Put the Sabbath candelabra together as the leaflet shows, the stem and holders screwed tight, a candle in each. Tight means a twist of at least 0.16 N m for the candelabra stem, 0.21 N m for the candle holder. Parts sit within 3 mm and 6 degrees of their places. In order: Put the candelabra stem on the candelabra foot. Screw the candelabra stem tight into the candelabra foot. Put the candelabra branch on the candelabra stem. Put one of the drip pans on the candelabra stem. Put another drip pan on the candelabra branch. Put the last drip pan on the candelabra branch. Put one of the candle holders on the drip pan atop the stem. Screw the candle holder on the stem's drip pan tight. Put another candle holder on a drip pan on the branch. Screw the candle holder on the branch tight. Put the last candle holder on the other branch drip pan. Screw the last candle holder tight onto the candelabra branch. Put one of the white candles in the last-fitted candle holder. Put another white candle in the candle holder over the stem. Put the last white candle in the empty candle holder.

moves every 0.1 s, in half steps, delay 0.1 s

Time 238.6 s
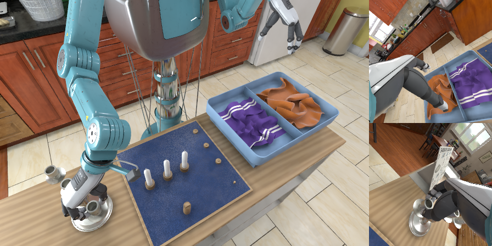C550 R443632294500600500428500431032t516524624i524570626m506572626e426582374 L578585413500600500431500572096t515512623i521394624m504394625e554592478

R500500500500390500500t499498500i500501500m500500499
R498498500502392498500i500499500
R498500500502396498500t500501500
R500500500500404498500
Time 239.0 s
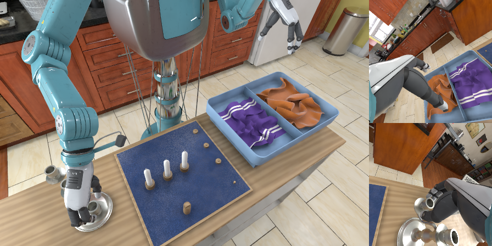C550 R443632295499600501499501400038t515520624i524573625m506573625e405577379 L578585413500600500431500572096t515512623i521394624m504394625e554592478

R498500498500412498500t500502500i500497500m500498500
R496498496500420498500t500508500i500492500m500492500e482446471
R496496494500426498500t500502500i500498500m500498500
R496498494500428500500t501510498i499496499m500496499
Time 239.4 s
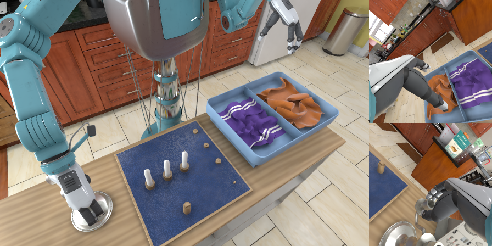C550 R443632295499600501557501418030t515524624i524568625m506570625e396565375 L578585413500600500431500572096t515512623i521394624m504394625e554592478

R498498496500424500500t502521493i499491497m500491496
R498498498500418498500t504534486i498483494m499484493
R502498500500446498500t503532485i498482494m499484493
R502498500498510500500t503532485i497480493m499482493
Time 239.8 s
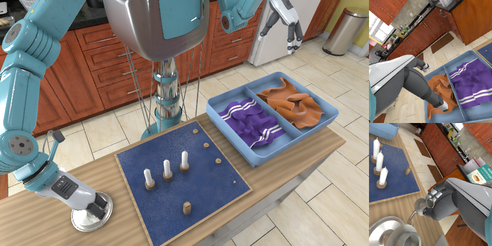C550 R442632294500600501591500460020t517532622i524567624m506567624e405566369 L578585413500600500431500572096t515512623i521394624m504394625e554592477

R500498500498562502500t503533485
R502498502500578500500
R504500502500578500500e464504532
R504500502500578500500e488536537
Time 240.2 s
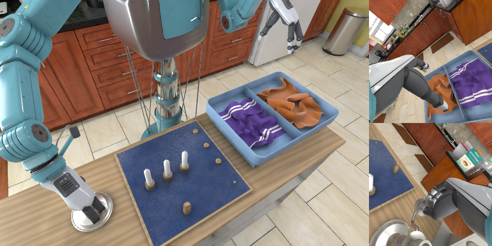C550 R443632294499600501569501427019t517532623i523566624m505566624e399564372 L578585414500600500431500572096t515512623i521394624m504394625e554592477

R502498502498582500500
R502498500498588500500e524554527
R500498500498594500500
R500498500498602500500
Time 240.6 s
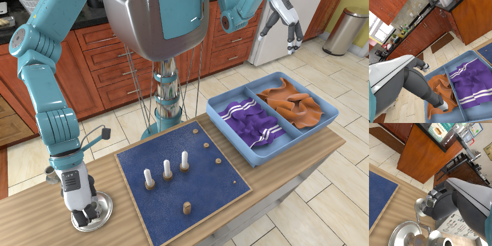C550 R443632294500600501523501403019t517532623i523566624m504566624e399573379 L578585413500600500431500572096t515512623i521394624m504394625e554592477

R500500500498608502500t502533484
R500498500500610502500
R498498500500610502500
R498500500500608502500t501531486i498481494m501484493
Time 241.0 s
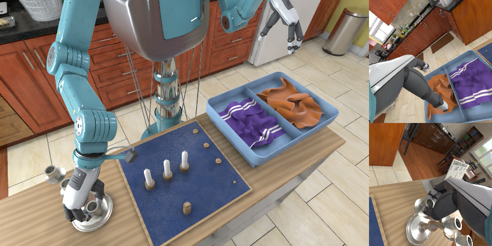C550 R444632294501600500449501414019t517532623i523566624m505566624e417583378 L578585413500600500431500572096t515512623i521394624m504394625e554592477

R498500502500604502500t500516495i499491498m501492498
R496500502500598502500t500501500i499500500m499500500
R498500502500566502500t500499500i499501500m499501500
R498500504500496502500i499502500m499502500
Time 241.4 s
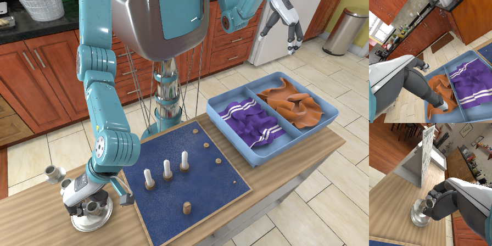C550 R444632294501600500402501479022t517530624i524567625m505566625e440579369 L578585413500600500431500572096t515512623i521394624m504394625e554592477

R496500504500434500500t499499500i500502500m500503500e426538537
R496502504500402500500t499498500i500503500m500504500
R498502502500392500500t499493500i500505500m501504500
R500502500502388500500t498492500
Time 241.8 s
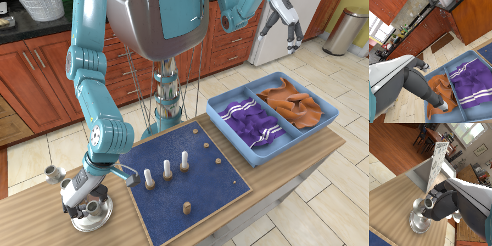C550 R443632295500600500421500439028t517527624i523570625m504570625e431583374 L578585414500600500431500572096t515512623i521394624m504394625e554592478

R502500500502388500500t499494500i500501500m501502500e386480529
R502498500500388498500
R502498502500390498500t500500501m501501501
R502498500500396496500
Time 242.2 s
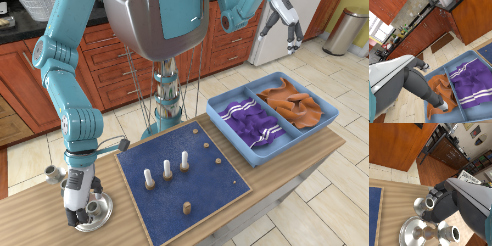C550 R443632294499600501488501401037t516521624i523573625m506572625e409580380 L578585413500600500431500572096t515512623i521394624m504394625e554592477

R502498500500402496500t500500501i500501500
R502496500500410498500t500505500i500495500m500495500
R500496500500418498500t500506500i500490501
R500498498500422498500m500494500
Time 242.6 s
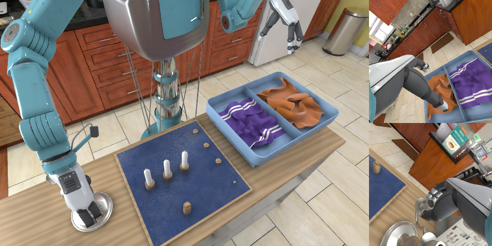C550 R443632295499600501552502415033t516523625i524570625m506571626e398569377 L578585413500600500431500572096t515512623i521394624m504394625e554592477

R500498498498420498500t499505500i501500500m500500499
R500500500500416498500t499505500i500502499
R500498500500424498500t500503500i500498499m500499500
R502498500498454498500t502516495i498486497m500490497
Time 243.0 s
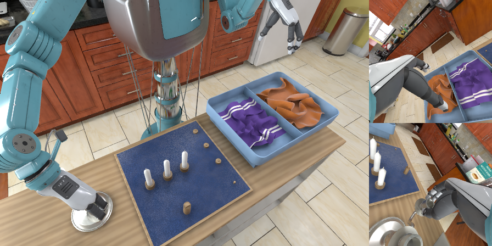C550 R443632294499600501587501451026t515528625i524568626m506569625e405567370 L578585413500600500431500572096t515512623i521394624m504394625e554592477

Rt503530487i497478494m499482494
Rt504539480i497477491m499480491
Rt504537482i497480492m499482492
R498500498500512502500t504535484i497481493
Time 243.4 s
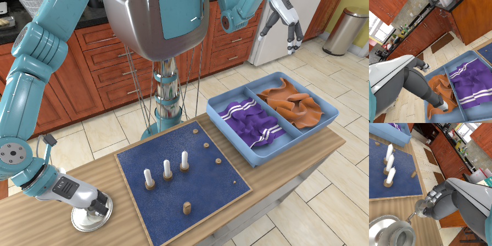C550 R443632294501600500595499470019t516530624i525562625m505566625e411566366 L578585413500600500431500572096t515512623i521394624m504394625e554592477

R498500498500542502500t503533485m500483493
R496500498500572502500t503530487i497483494m500485494
R498500500500582500500t502525490i496486495m501487495
R500502502500582500500t501521492i496488496m500489496e460510537
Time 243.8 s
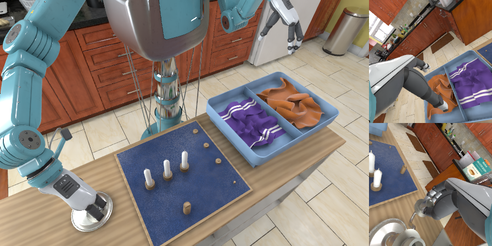C550 R443632294499600501583501445019t516530624i526562625m506566625e403567371 L578585413500600500431500572096t515512623i521394624m504394625e554592478

R500502502500580500500t501516495i497490497m500491497e486532537
R498502502500584500500t501515495i498491497m500492497
R496502502500590502500
R496502502500596502500t502517495i498490497m500490497
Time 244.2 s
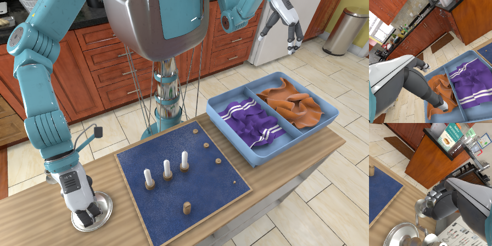C550 R444632294500600501539501408020t515530624i524562625m506567625e399572378 L578585413500600500431500572096t515512623i521394624m504394625e554592477

R496502500498604502500t503523492i497486495m499487495
R496502502500608502500t504527489i497484494m499485494
R496502502500610502500t503528489
R498502504500610502500i497484494
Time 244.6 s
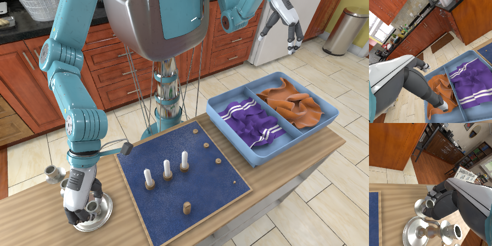C550 R444632294501600500459500409019t516530624i524563625m506566625e412582380 L578585413500600500431500572096t515512623i521394624m504394625e554592477

R498502504502610504500t502527490i497484495m499486495
R498502504502606502500t501513496i498493498m500493498
R498502504502598502500t500501500i500501500m500501500
R498502506502572502500t500499500
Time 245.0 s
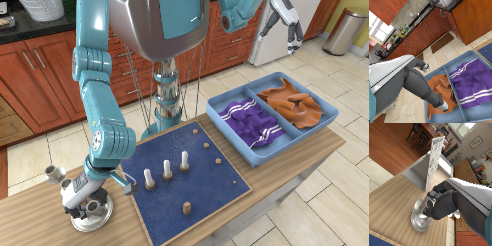C550 R444632293501600499407501464020t516529624i524563626m506566625e435582372 L578585413500600500431500572096t515512623i521394624m504394625e554592477

R500502506502504502500t500499500i500502500m500502500
R498502504502442502500t500499500i500502500m500502500
R496500504500408502500t500497500i500503500m500503500
R498500502500398500500t499493499i499508499m500506500e389530549
